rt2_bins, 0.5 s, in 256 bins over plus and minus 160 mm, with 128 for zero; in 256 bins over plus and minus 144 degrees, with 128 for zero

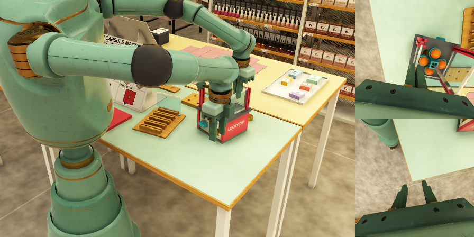R 507 -131 223, 0 0 -100, 61 80 0, 37. L 596 186 195, 0 0 -100, -68 74 0, 3. Base. Camera 437 -1048 831, -5 85 -52, 100 5 0

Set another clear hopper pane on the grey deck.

0 128 128 128 128 128 128 170 128 128 128 128 128 128 199 128 128 128
